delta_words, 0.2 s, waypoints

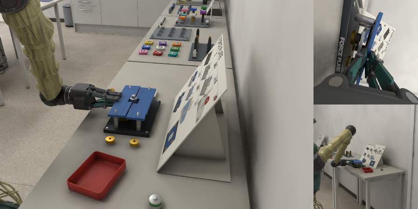R -138 474 857, 99 0 -17, 0 -100 -1, 8. Base. Camera 1358, 0 50 87, 100 -1 0

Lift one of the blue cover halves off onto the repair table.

R left 1 up 16 near 1 tipaway 0 close 7 B500500500
